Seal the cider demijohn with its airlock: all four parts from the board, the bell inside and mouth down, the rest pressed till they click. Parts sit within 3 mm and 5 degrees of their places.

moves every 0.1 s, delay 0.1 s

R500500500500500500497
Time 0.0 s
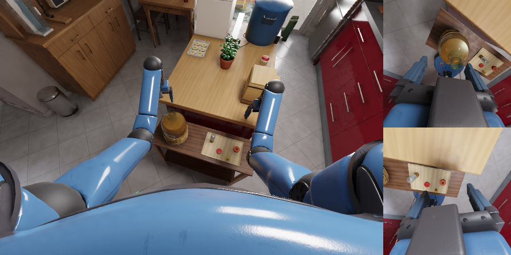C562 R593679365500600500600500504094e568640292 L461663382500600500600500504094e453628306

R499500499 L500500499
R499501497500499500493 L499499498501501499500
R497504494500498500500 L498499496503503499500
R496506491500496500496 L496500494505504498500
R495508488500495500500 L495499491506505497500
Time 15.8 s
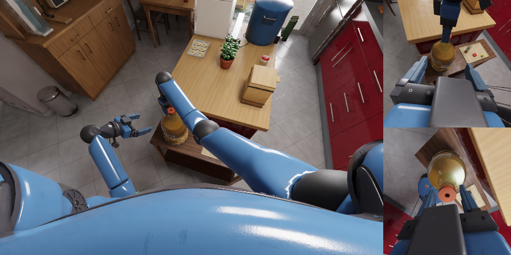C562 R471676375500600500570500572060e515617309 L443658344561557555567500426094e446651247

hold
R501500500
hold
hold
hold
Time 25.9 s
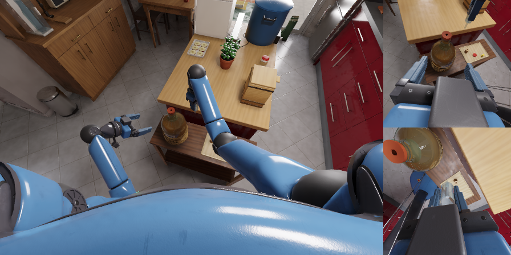C562 R505665374500600499570500572033e534631303 L443658344561557555567500426094e446651247

R465483502
R465485500
R465488499
R466492499
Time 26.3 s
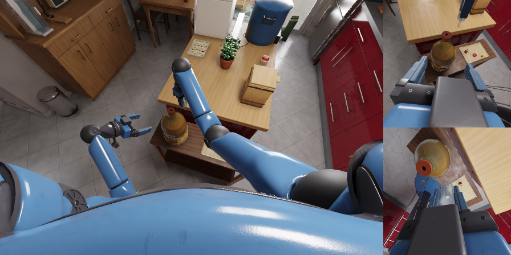C562 R490658375500600499570500572033e526624307 L443658344561557555567500426094e446651247

R469496499
R473498498
R479499498
R484499498
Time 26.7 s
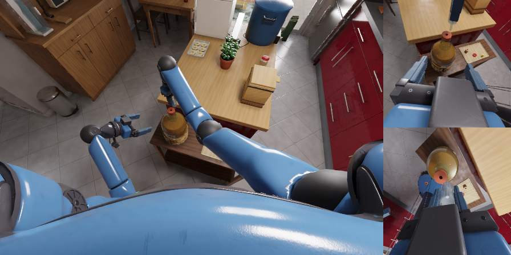C562 R476657375500600499569500572033e518618309 L443658344561557555567500426094e446651247

R489499498
R492499499
hold
hold
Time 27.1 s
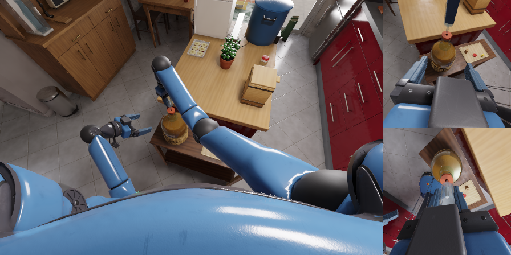C562 R472657374500600499570500572033e515616310 L443658344561557555567500426094e446651247

hold
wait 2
R501501499
R501502499
R500503499
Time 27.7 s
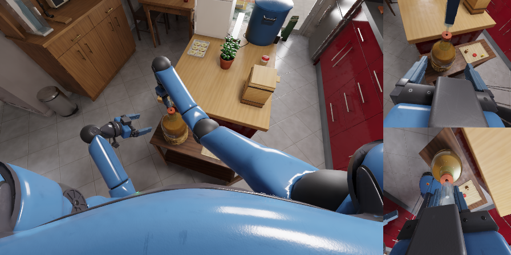C562 R472657374500600499569500572033e515616310 L443658344561557555567500426094e446651247

R500504499
R500504499
R500504500
R500505500
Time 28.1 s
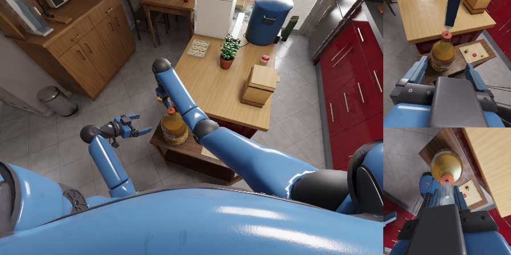C562 R472659374500600499569500572033e515617309 L443658344561557555567500426094e446651247

R500506500
R500506500
R500507500
R500508500
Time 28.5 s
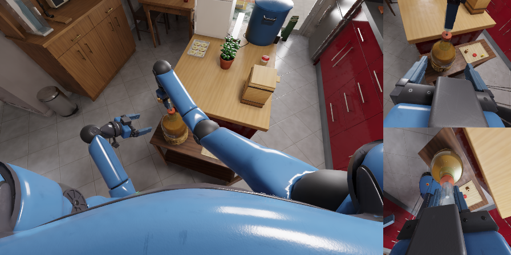C562 R472662374500600499569501572033e515617309 L443658344561557555567500426094e446651247

R500508500
R500507500
R500507500
R500506500
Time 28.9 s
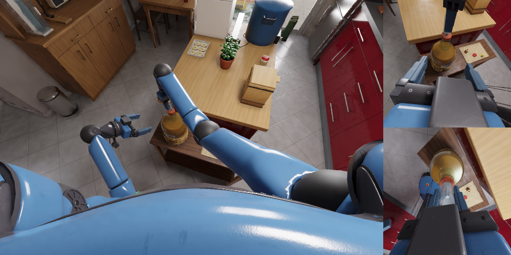C562 R472665374500600499569501572033e515618309 L443658344561557555567500426094e446651247

R500505500
R500504500
R501504500
R501503500
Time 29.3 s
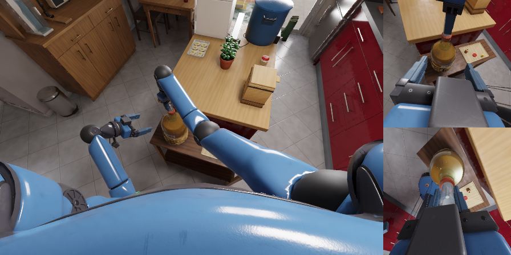C562 R472667374500600499569500572033e516618308 L443658344561557555567500426094e446651247

hold
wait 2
R500501500
R500502500
R500502500
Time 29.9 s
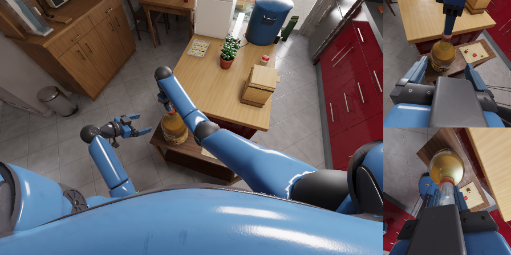C562 R472668374500600499569501572033e516618308 L443658344561557555567500426094e446651247

R500503500
R500505500
R500506500
R500507500
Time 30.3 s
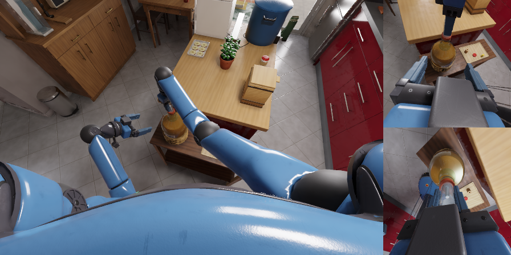C562 R472669374500600500569500572033e516618309 L443658345561557555567500426094e446651248

R500508500
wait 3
R500506500
R500504500
R500502499
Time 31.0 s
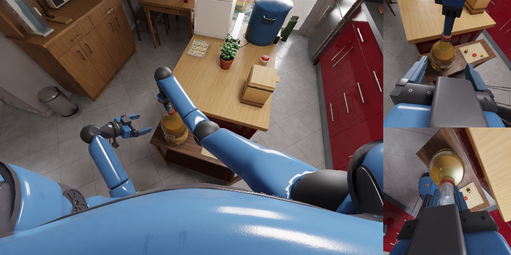C562 R472669374500600500570500572033e515618309 L443658345561557555567500426094e446651248

R500500499
R500499499
R500498499 L500499499
R500497499
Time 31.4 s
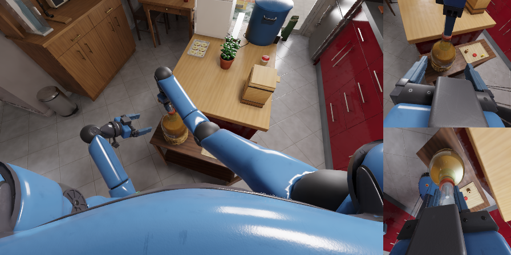C562 R472669373500600499570500572033e516618308 L443658344561557555567500426094e446651247

R500496500
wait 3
R500497499
R500499499501500500519
hold
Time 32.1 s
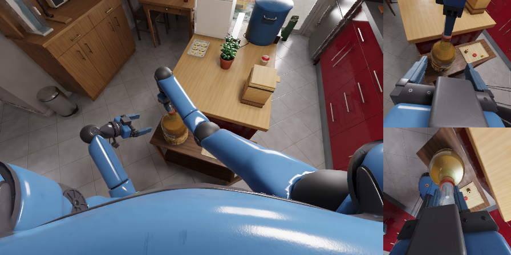C562 R472669373500600500570500572033e516618308 L443658344561557555567500426094e446651247

hold
hold
hold
hold
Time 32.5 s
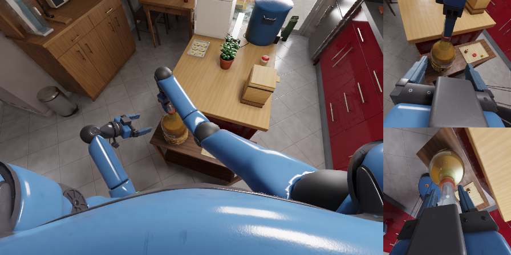C562 R472668374500600500569500572052e516619308 L443658344561557555567500426094e446651247

R501500500
R501496500
R501491500
R500486500
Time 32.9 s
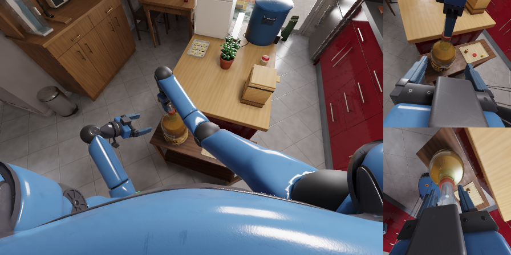C562 R472667374500600500569500572052e516619308 L443658344561557555567500426094e446651247

R500484500
R500483500
R500483499
R499485499
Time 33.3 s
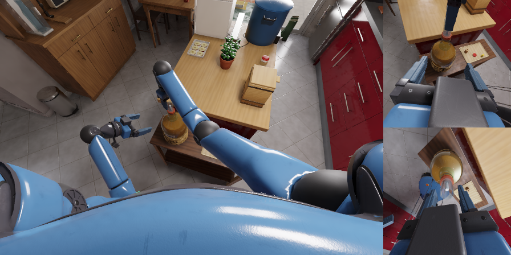C562 R472661374500600500569500572052e516618308 L443658344561557555567500426094e446651247

R499488499
R500493500
hold
hold
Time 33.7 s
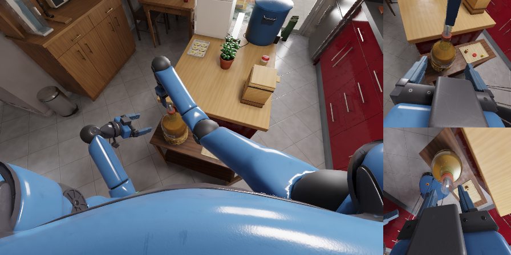C562 R472656374500600500569500572052e515617309 L443658344561557555567500426094e446651247

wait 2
R502500500
R505500500
R510500500
R514501500
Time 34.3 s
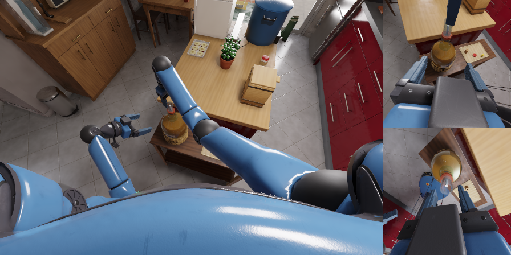C562 R473656374500600500569500572052e515617309 L443658344561557555567500426094e446651247

R519502500
R523503500
R527505500
R530506499
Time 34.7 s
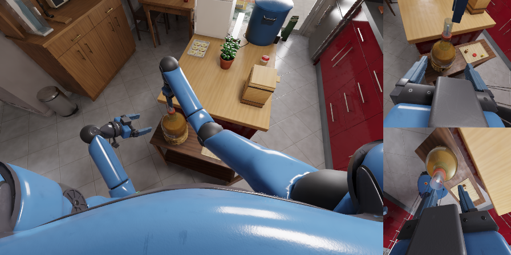C562 R481657374500600500570500572052e520621308 L443658344561557555567500426094e446651247

R532507499
R533509499
R533514495
R532518491
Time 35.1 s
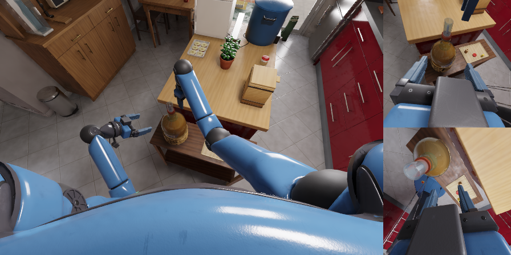C562 R495660374500600500569500572052e528627305 L443658344561557555567500426094e446651247

R529521488
R527522486
R528525483
R528527480500500500496
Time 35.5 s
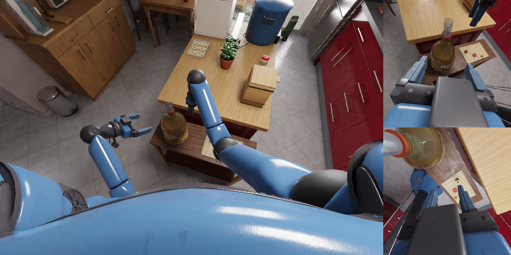C562 R508669369500600500570500572052e536635298 L443658344561557555567500426094e446651247

R528527479
R528527478500500500492
R528528479
R528529479499500500496
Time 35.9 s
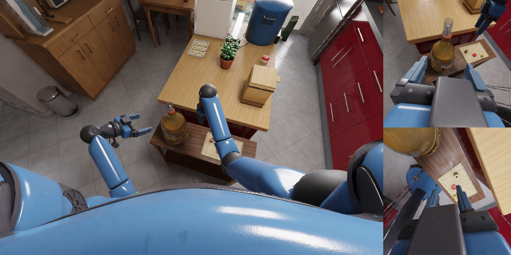C562 R521682359499600500569500572044e544643285 L443658344561557555567500426094e446651247

R527528479
R526527480
R525526481
R525525481
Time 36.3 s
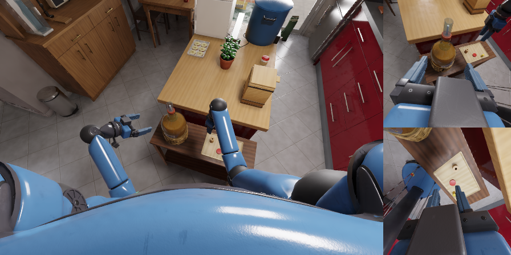C562 R533694350499600499569501572040e550648273 L443658344561557555567500426094e446651247

R527524480
R528524480
R529526481
R528527481
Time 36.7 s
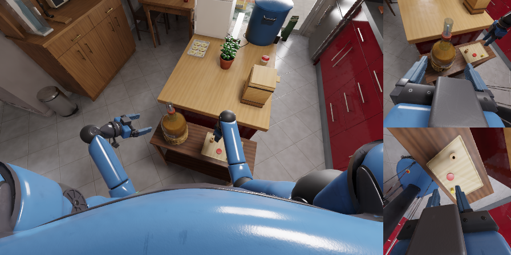C562 R545706342499600499569501572040e553650263 L443658344561557555567500426094e446651247

R526527481
R523526481
R520527482
R518528485
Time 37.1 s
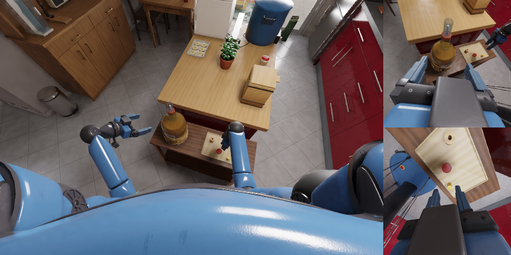C562 R555716334499600499569501572040e555651254 L443658344561557555567500426094e446651247

R514528487
R510526490
R508523493
R507521494
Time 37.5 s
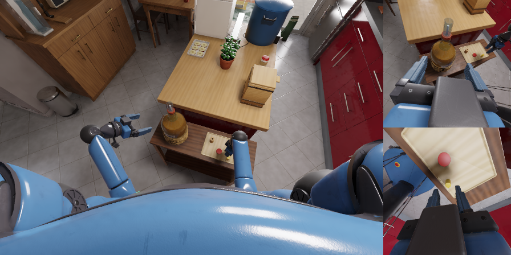C562 R563730327499600499569501572040e555651251 L443658344561557555567500426094e446651247

R504518495
R503514497
R502510499
R500506499
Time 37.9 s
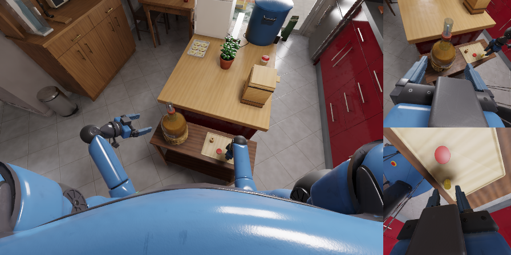C562 R565739325499600499569501572040e555651252 L443658344561557555567500426094e446651247

hold
hold
R500500500
hold
R500500500501500500496
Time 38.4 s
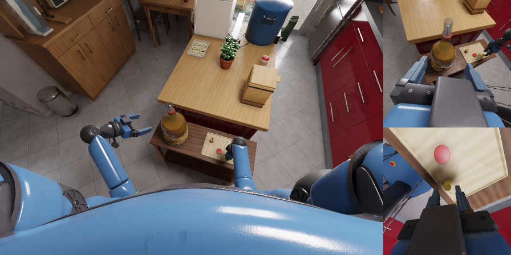C562 R565741325499600499569501572040e555651252 L443658344561557555567500426094e446651247

R501502500
R501505500
R501508500
R500510500500500500497
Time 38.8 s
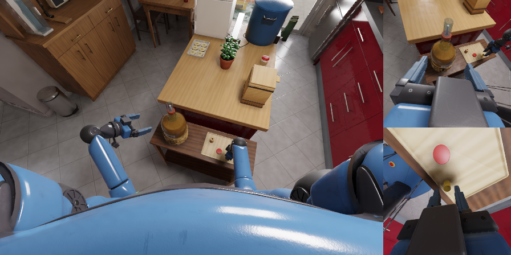C562 R565742325499600500569500572036e555651253 L443658344561557555567500426094e446651247

R500511500
R500511500
R501509500
R501506500
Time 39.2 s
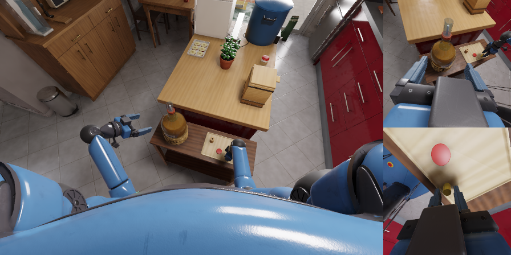C562 R565747325499600500569500572033e555651255 L443658344561557555567500426094e446651247

R500503499
hold
hold
R500500500500500500496
hold
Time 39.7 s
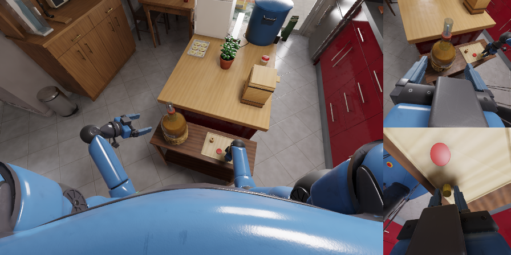C562 R566748325499600500569500572033e555651256 L443658344561557555567500426094e446651247

hold
hold
R500500500500500500496
hold
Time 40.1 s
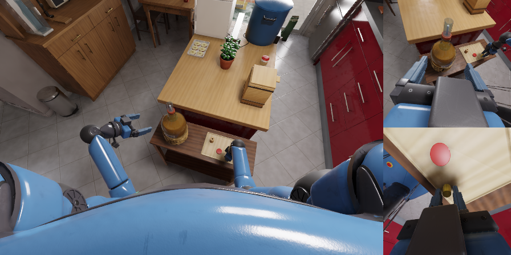C562 R566749325499600500569500572025e555651256 L443658344561557555567500426094e446651247

R500499500500500500496
hold
R500500500500500500496
hold
